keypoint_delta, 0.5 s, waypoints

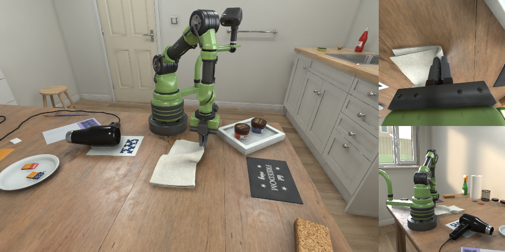R 54 385 581, 0 100 0, 97 0 -26, 4. Camera 424, 0 48 88, 100 0 0

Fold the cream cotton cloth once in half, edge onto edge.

R519493499475500508525500494
